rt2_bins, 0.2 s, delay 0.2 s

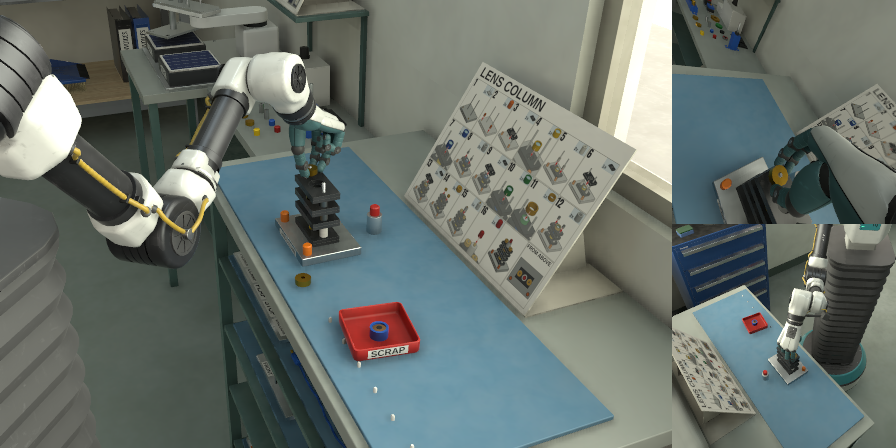R 588 -301 1009, 0 0 -100, 96 -27 0, 19, tips 14 28 124, 24 64 126, 7 62 125, -10 42 57, -22 42 51. Base. Camera -526 -709 1593, 82 27 -51, 31 -95 1

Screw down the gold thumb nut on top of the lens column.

0 128 128 128 128 129 43 244 128 128 128 128 128 128 128 128 128 128 128 128 128 128 128 128 128 128
